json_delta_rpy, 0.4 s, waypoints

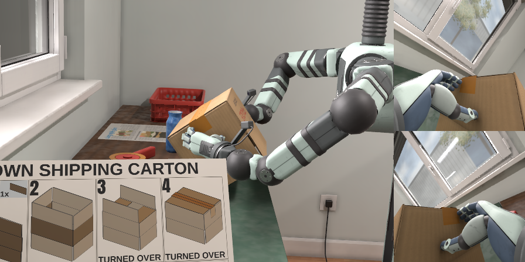R 487 -43 943, 1 100 0, 99 -1 13, 63, tips 12 -1 104, 17 76 105, 3 73 105, -11 76 102. L 477 248 946, 5 -100 0, -99 -5 -14, 63, tips 12 1 104, 18 -75 105, 3 -75 105, -10 -76 102. Base. Camera 313 1687 1274, 13 -97 -22, -99 -14 4

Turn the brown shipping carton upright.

{"right": {"position": {"x": -13.0, "y": 20.6, "z": 0.9}, "rotation": {"roll": -0.4, "pitch": 21.9, "yaw": -1.8}, "grip": 0.79, "thumb": {"thumb_x": 2.6, "thumb_y": 2.2, "thumb_z": 0.4}, "index": {"index_x": 0.0, "index_y": 0.2, "index_z": 0.0}, "middle": {"middle_x": 0.8, "middle_y": 5.2, "middle_z": 1.4}, "ring": {"ring_x": 0.0, "ring_y": 0.2, "ring_z": 0.0}}, "left": {"position": {"x": -4.4, "y": 5.0, "z": -0.3}, "rotation": {"roll": -0.8, "pitch": 22.0, "yaw": -0.9}, "grip": 0.61, "thumb": {"thumb_x": 2.2, "thumb_y": -7.2, "thumb_z": 1.0}, "index": {"index_x": 0.0, "index_y": -0.4, "index_z": 0.0}, "middle": {"middle_x": 0.0, "middle_y": -0.3, "middle_z": 0.0}, "ring": {"ring_x": 0.0, "ring_y": -0.2, "ring_z": 0.0}}, "base": {"forward": 0.1, "left": 0.1, "turn_left": 0.0}}
